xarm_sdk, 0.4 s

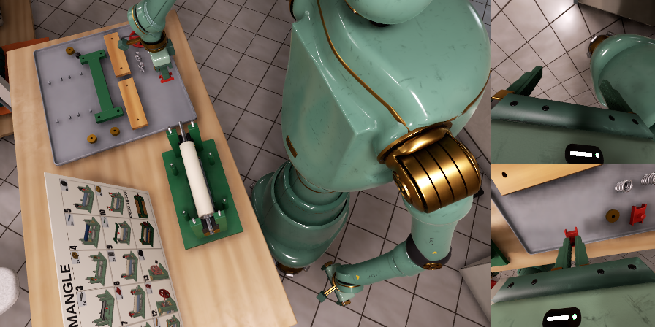R 391 -395 941, -1 0 -100, 3 -100 0, 9. L 75 344 521, 1 0 -100, 0 -100 0, 110. Base. Camera 402 331 1765, -15 -39 -91, -94 35 1
right.set_servo_cartesian([391.4, -394.6, 941.4, -179.7, 0.3, 1.5])
right.set_gripper_position(67)
left.set_servo_cartesian([74.9, 343.5, 520.8, -179.8, -0.5, 0.0])
left.set_gripper_position(850)
base.move(0.0, 0.0, 0.0)

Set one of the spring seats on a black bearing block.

right.set_servo_cartesian([392.3, -363.9, 1000.6, -179.8, 0.3, 1.5])
right.set_gripper_position(45)
base.move(0.1, 0.2, 0.0)
